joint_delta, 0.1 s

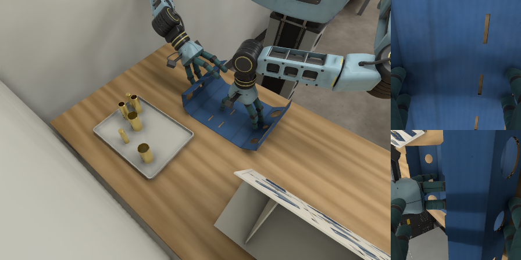R joints 53 63 -73 115 -69 46 -59, 403 -78 95, 0 79 -62, 0 -62 -79, 112, tips 19 -66 131, 19 69 130, -19 69 130, -19 -66 131. L joints 70 26 -91 103 -111 88 -12, 404 58 18, 0 7 -100, 0 -100 -7, 112, tips 18 66 131, 19 -66 131, -19 -66 131, -19 66 131. Torso joints 681. Base. Camera 840 243 594, -41 -38 -83, -63 77 -3

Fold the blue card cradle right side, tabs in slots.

R517481499509481500542491t500500500i500494502m500495502r500500500 L500483490485494511507500t500500500i500499500m500500500r500500500 B500500500
